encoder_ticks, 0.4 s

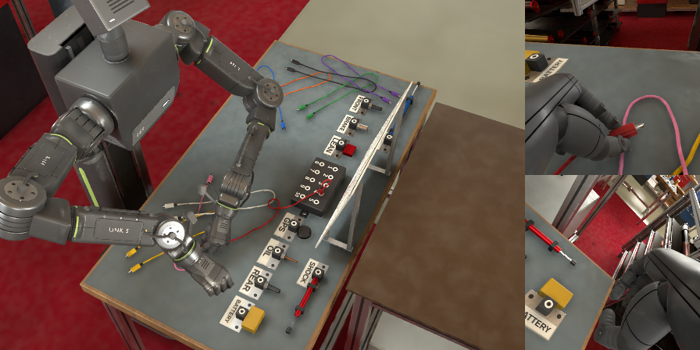R joints -35 118 17 122 60 -38 69, 491 -315 197, 0 0 -100, 100 0 0, 5, tips 15 26 91, 15 52 92, 5 37 62, -8 34 56, -18 32 50. L joints 51 15 -91 95 65 -35 32, 336 -162 23, -47 -33 -82, -57 82 0, 2, tips 12 -28 106, 13 -47 107, 6 -37 56, -8 -34 50, -18 -34 46. Torso joints 701. Base. Camera 908 -805 1381, -31 54 -78, 88 46 -3
1644,3396,2246,3431,2728,1611,2837,5,15,26,91,15,52,92,5,37,62,-8,34,56,-18,32,50,2634,2223,1014,3127,2787,1655,2409,2,12,-28,106,13,-47,107,6,-37,56,-8,-34,50,-18,-34,46,701,0,0,2048

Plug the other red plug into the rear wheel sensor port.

1644,3396,2246,3431,2728,1611,2836,5,15,26,91,15,53,91,5,37,62,-9,34,55,-18,32,50,2691,2208,1018,3157,2772,1588,2418,0,13,-38,103,14,-39,104,6,-37,56,-8,-35,50,-17,-34,45,701,0,0,2048
